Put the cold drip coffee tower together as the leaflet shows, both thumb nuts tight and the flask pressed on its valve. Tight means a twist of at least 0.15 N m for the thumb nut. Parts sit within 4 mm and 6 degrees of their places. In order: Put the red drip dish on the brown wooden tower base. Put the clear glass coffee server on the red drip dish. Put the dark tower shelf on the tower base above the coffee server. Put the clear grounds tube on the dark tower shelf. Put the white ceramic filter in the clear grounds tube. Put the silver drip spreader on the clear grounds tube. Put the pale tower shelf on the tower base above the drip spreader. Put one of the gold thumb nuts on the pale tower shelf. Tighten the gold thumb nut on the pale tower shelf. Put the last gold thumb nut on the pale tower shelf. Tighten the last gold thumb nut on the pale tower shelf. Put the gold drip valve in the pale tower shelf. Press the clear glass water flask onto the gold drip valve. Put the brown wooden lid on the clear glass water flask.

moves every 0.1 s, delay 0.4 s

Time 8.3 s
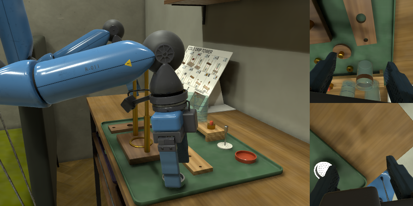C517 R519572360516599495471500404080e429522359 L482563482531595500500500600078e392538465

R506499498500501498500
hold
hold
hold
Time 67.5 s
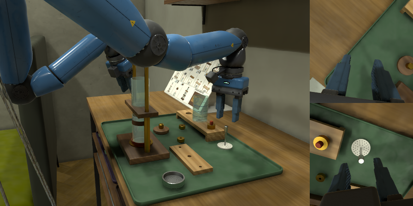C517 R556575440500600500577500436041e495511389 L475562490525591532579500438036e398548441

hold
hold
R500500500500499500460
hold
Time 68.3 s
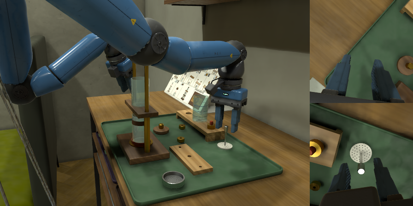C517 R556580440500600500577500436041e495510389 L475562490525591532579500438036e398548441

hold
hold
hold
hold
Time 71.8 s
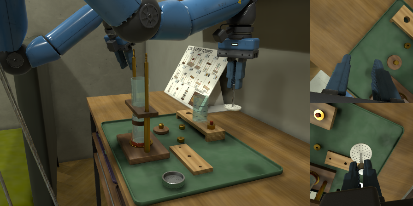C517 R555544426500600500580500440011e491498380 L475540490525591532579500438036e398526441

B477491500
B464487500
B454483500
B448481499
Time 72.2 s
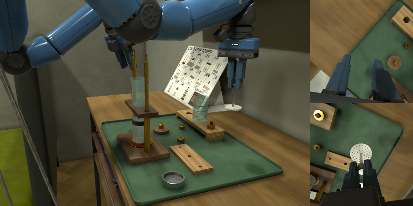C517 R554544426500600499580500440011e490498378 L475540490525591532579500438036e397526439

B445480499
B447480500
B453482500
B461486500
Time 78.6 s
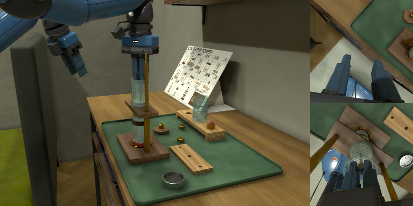C517 R489543435499600500591500458011e444488370 L438540458525591532579500438036e361526408

hold
R500500500500500500514
R500500500500500500506
hold
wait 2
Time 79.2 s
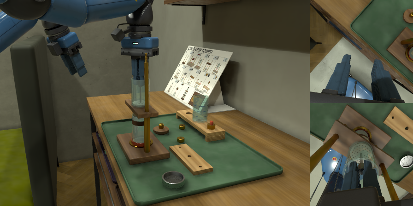C517 R489543435500600500591500458011e444488370 L438540458525591532579500438036e361526408

hold
hold
hold
R500495500
R500488500
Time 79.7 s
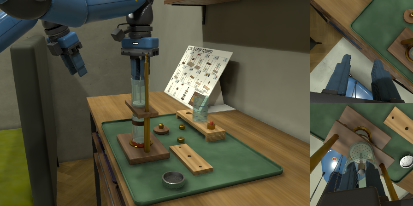C517 R489544435500600500591500458017e444488370 L438540458525591532579500438036e361526408

R500482500
R499480499
R502480497504497498540
R507481493510492496540
R511486483514489495540
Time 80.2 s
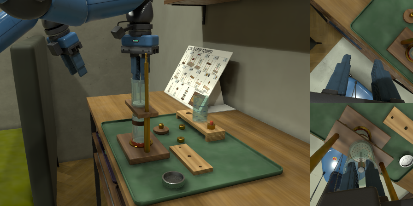C517 R489540435500600500591500458017e444487370 L438540458525591532579500438036e361526408

R515495471515487495540
R514506463513487496540
R509516461511489497540
R504524461508491498538
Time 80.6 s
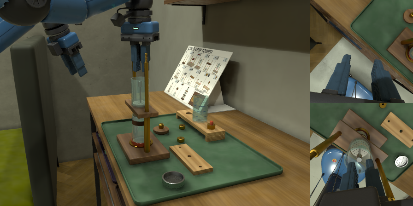C517 R491531433503599511594501466017e443495363 L438540458525591532579500438036e361526408

R502528463505492499500
R504532466503494500500
R507535468501495500500
R510537470501496500500
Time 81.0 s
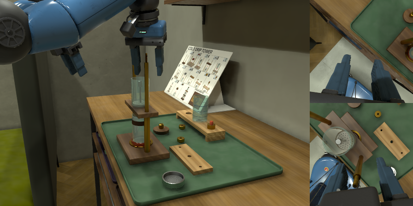C517 R497537415505595531599500485071e439509345 L439540458525591532579500438036e361526408

R512538471
R515538473500499500500
R518538476
R518538479499499499500
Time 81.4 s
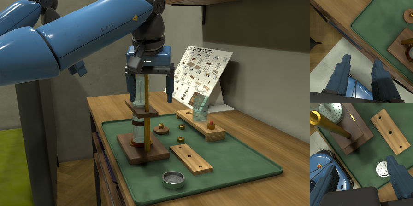C517 R499550402502594534600500493081e436515334 L438540458525591532579500438036e361526408

R517536484
R513532490499499500500
R508526496
R504517499
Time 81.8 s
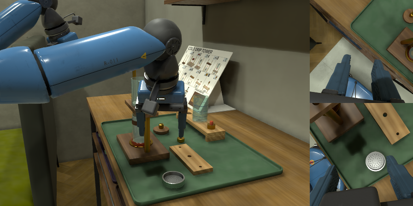C517 R507570390501594535600500495081e437516329 L438540458525591532579500438036e361526408

hold
hold
hold
hold
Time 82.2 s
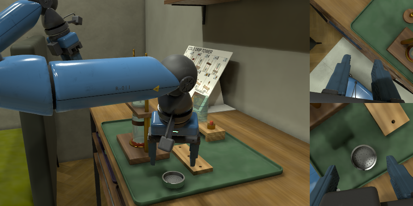C517 R511581387500594534600501496081e441514330 L438540458525591532579500438036e361526408

R500500500
R500502500
R501507503
R501512506
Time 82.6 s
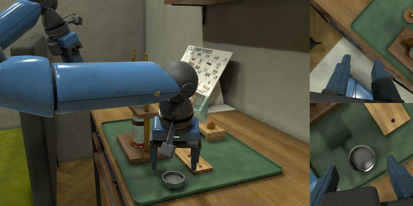C517 R511582387501594534600500496081e441514330 L438540458525591532579500438036e361526408

R500516507
R500518507
R500515506
R500511504
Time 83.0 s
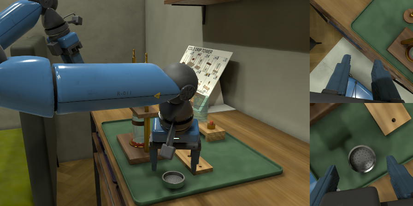C517 R512585388501594534600501496081e442513331 L438540458525591532579500438036e361526408

R500506502
hold
hold
R499500500500501499460
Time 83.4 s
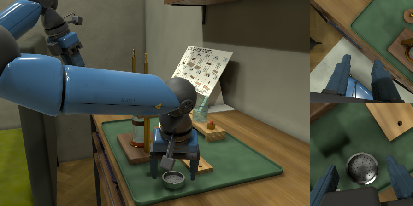C517 R512592391501594534600501496081e445511334 L438540458525591532579500438036e361526408

R500500500500501499460
R500500500500500500460
hold
R500500499500500500460
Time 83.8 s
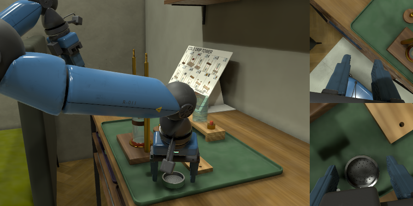C517 R512592391502594534600500496081e445511334 L438540458525591532579500438036e361526408

R500499499500500500460
R500499500500500500490
R500500500500500500490
R499500500500500500490
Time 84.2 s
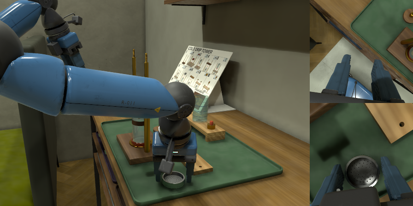C517 R512592391502594534600500496055e445511334 L438540458525591532579500438036e361526408

hold
hold
hold
hold
R500491500
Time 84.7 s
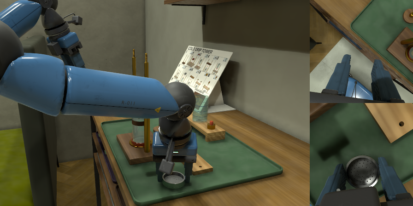C517 R512592391502594534600500496055e445511334 L438540458525591532579500438036e361526408

R500481501
R500474502500499500500
R501470504500497500500
R503464510500496500500
R505460518500496500500
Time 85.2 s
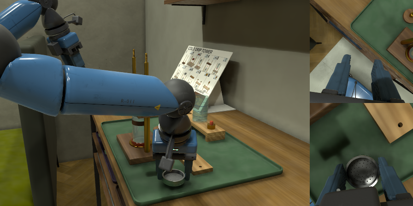C517 R512587391502594534600500496055e444512333 L438540458525591532579500438036e361526408

R506460526500495501500
R506462531500495501500
R506463534500496500500
R505464535500497500500
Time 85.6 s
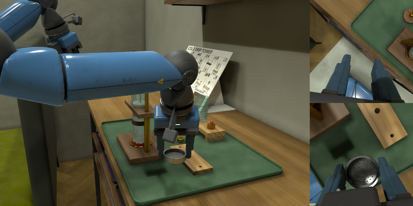C517 R513571397500594534600499502055e444511335 L438540458525591532579500438036e361526408

R503465534500497500500
R501465534500497500500
R497466535500497500500
R494466535500496500500
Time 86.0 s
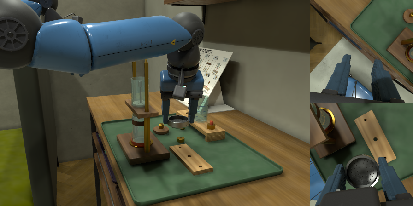C517 R515556411498594534600500507055e451502344 L438540458525591532579500438036e361526408

R488466534500496500500
R481467531500496500500
R472473525500494500500
R464480518500493500500
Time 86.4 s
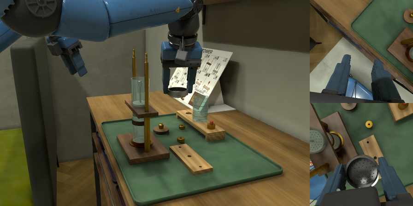C517 R514539428496594533599500513055e456492355 L438540458525591532579500438036e361526408

R459492509500492500500
R460502501501490500500
R470511497501491501500
R484514497500493501500
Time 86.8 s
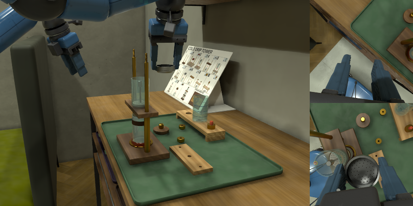C517 R500529438493594532598500522055e452489361 L438540458525591532579500438036e361526408

R494509499500495501500
hold
R500500500
hold
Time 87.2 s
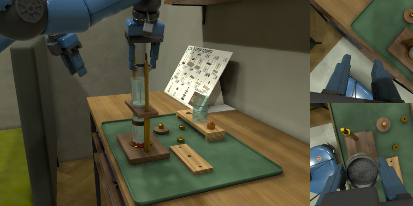C517 R489533437489594532594500533055e445497359 L438540458525591532579500438036e361526408

hold
hold
hold
R500499499
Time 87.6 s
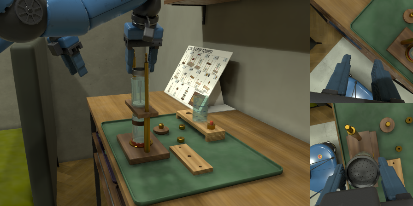C517 R489534437488594532594500535055e445497359 L438540458525591532579500438036e361526408

hold
hold
R499500500
hold
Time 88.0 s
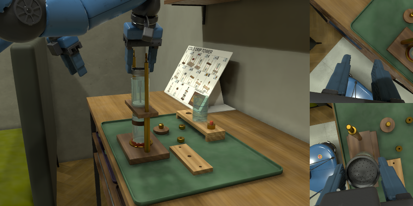C517 R488533437488594532594500535055e445497359 L438540458525591532579500438036e361526408

R499501500
R500502500
R500503500
R500503500
R500504500
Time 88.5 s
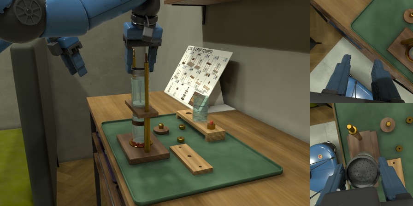C517 R488534437488594532594500535055e445497359 L438540458525591532579500438036e361526408

R500504500
R499504500
R499503500
R500502500
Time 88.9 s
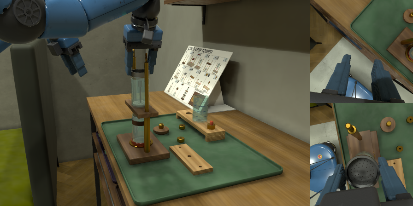C517 R488536437488594532594500535055e445497359 L438540458525591532579500438036e361526408

hold
hold
hold
R500500500500500500515
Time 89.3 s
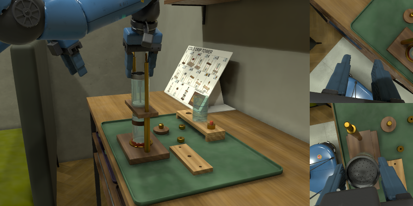C517 R488537437488594532594500535055e444498359 L438540458525591532579500438036e361526408

R500500500500500500510
hold
hold
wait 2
R500495498
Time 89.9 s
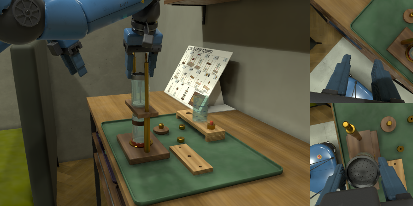C517 R488537437488594532594500535065e445497359 L438540458525591532579500438036e361526408

R501486495
R502480491
R503478488
R505484480500500500517
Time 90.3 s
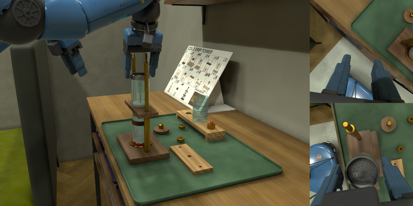C517 R488536437488594532594500535065e445498359 L438540458525591532579500438036e361526408

R507495470
R508507462501500500500
R509515457
R509520455
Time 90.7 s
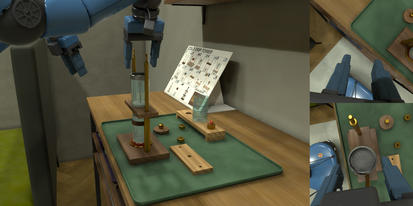C517 R490528431488594532594500535065e446499356 L438540458525591532579500438036e361526408

R509523456
R509525457
R509526459499500500500
R508527460
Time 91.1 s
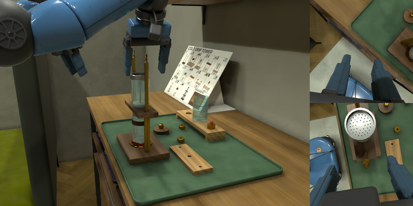C517 R494534413488594533594499535082e444507345 L438540458525591532579500438036e361526408

R508528460499499500500
R508529460
R508530461
R508531462499500499500
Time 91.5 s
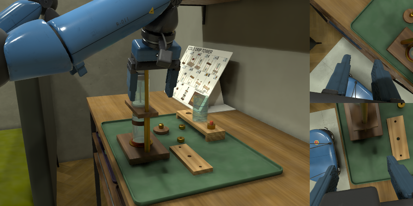C517 R499547392488594532594500535082e441513334 L438540458525591532579500438036e361526408

R508531463
R508531463499499500500
R509532463
R509532465
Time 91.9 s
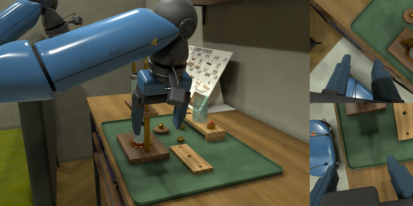C517 R503561374488594532593500536082e437517325 L438540458525591532579500438036e361526408

R508531467
R506527471
R504520478
R503512486
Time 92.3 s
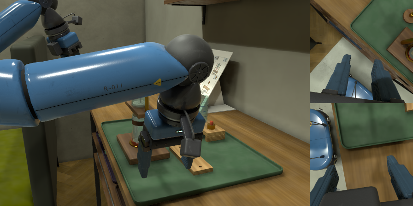C517 R506573360487594531593500537082e437518319 L438540458525591532579500438036e361526408

hold
R500500499500500500500
hold
hold
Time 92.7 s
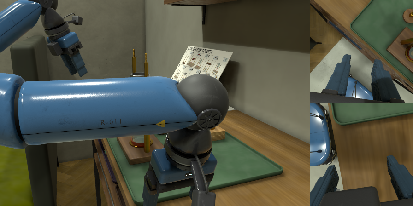C517 R509583350488594531593500537082e438518316 L438540458525591532579500438036e361526408

B501502500
B505508500
B512516500
B518524500
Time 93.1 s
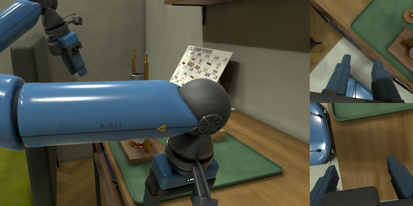C517 R509583350488594531593500537082e438518316 L438540458525591532579500438036e361526408

B524531500
B528537500
B531541500
B532544500
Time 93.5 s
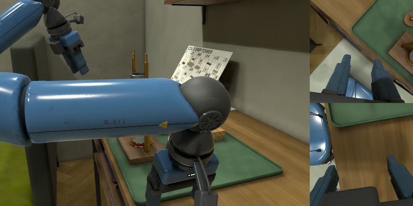C517 R511583356488594532593500537082e440518324 L440539464526591533579500438036e363526416

B533545500
B533544500
B532541500
B529538500
